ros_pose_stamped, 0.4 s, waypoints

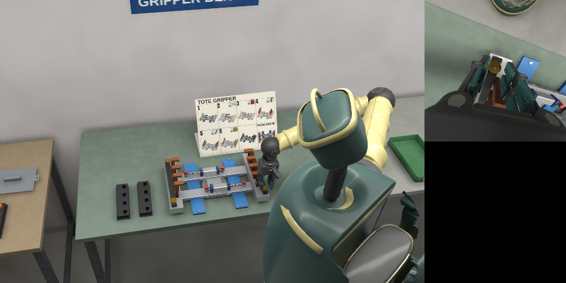R 487 -320 112, 0 0 -100, 52 86 0, 33. Base. Camera -256 759 1568, 52 -51 -68, -69 -72 2
pose: {position: {x: 0.4871, y: -0.3199, z: 0.1123}, orientation: {x: -0.267, y: -0.964, z: 0.000, w: 0.001}}
gripper: {position: 0.0332}
base: {forward: 0.0000, left: 0.0000, turn_left: 0.000}

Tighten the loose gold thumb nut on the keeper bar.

pose: {position: {x: 0.4640, y: -0.3829, z: 0.1957}, orientation: {x: -0.267, y: -0.964, z: 0.003, w: -0.001}}
gripper: {position: 0.0678}
